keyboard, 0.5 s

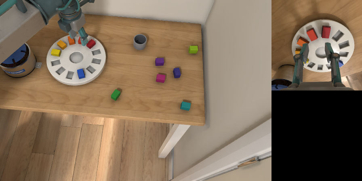R -177 731 553, 2 100 5, 83 1 -56, 41. Base. Camera 801, 3 90 43, 100 -4 0

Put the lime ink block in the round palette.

> d114 r6 s1 i5 q9 l2
